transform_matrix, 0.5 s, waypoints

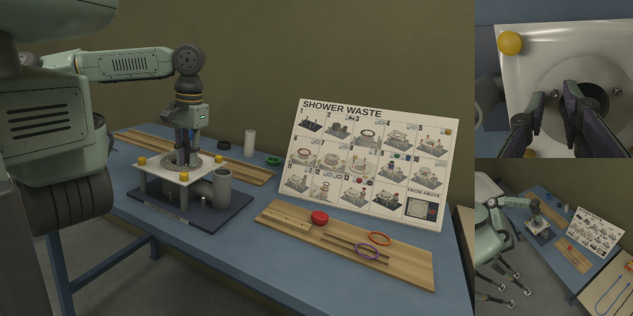R 556 41 971, 0 0 -100, 5 100 0, 20. Base. Camera 40 -398 1252, 81 46 -37, 52 -85 7
matrix: -0.999 0.045 -0.001 0.556 0.045 0.999 0.003 0.041 0.001 0.003 -1.000 0.971; gripper: 0.020
base: 0.000 0.000 0.000

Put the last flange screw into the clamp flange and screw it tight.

matrix: -0.383 -0.924 0.000 0.552 -0.924 0.383 0.001 0.048 -0.001 0.001 -1.000 0.972
